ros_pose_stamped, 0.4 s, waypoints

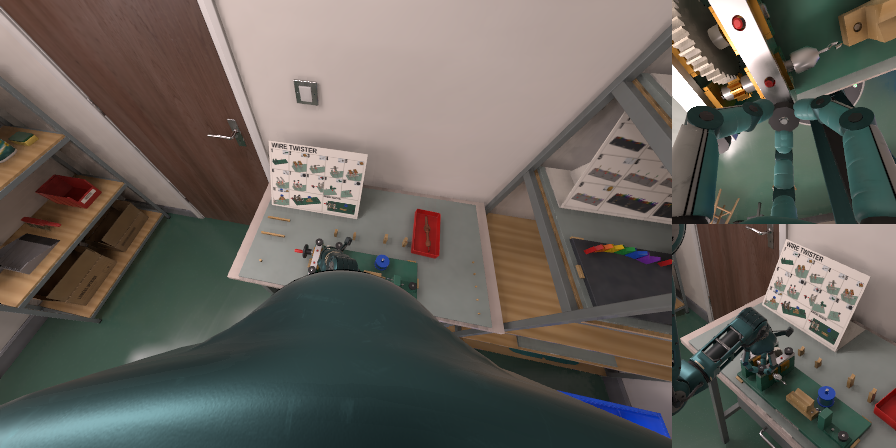R 345 32 122, 0 0 -100, -88 -48 0, 21, tips 0 -20 151, 16 9 151, -16 9 151. Base. Camera 96 5 919, 50 3 -87, 7 -100 0
pose: {position: {x: 0.3449, y: 0.0319, z: 0.1215}, orientation: {x: 0.861, y: -0.509, z: -0.002, w: 0.001}}
gripper: {position: 0.0214}
thumb: {thumb_x: 0.0000, thumb_y: -0.0195, thumb_z: 0.1508}
index: {index_x: 0.0164, index_y: 0.0095, index_z: 0.1511}
middle: {middle_x: -0.0161, middle_y: 0.0093, middle_z: 0.1506}
base: {forward: 0.0000, left: 0.0000, turn_left: 0.000}

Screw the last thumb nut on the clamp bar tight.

pose: {position: {x: 0.3461, y: 0.0310, z: 0.1235}, orientation: {x: 0.792, y: -0.610, z: 0.002, w: -0.002}}
gripper: {position: 0.0225}
thumb: {thumb_x: 0.0000, thumb_y: 0.0116, thumb_z: 0.1306}
index: {index_x: -0.0206, index_y: -0.0125, index_z: 0.1191}
middle: {middle_x: 0.0199, middle_y: -0.0117, middle_z: 0.1206}
base: {forward: 0.0000, left: 0.0000, turn_left: -0.001}
